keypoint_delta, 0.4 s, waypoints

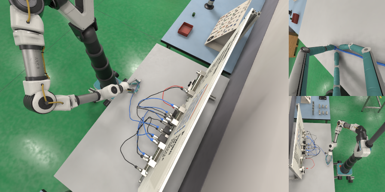R -35 1023 537, 54 66 53, -47 75 -46, 16, tips 0 -15 200, 13 7 199, -13 7 199. Base. Camera 1038, 2 92 39, 100 -2 0

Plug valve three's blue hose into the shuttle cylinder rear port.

R500505500494512491509487506t500512497i487493496m514493496 B500501500
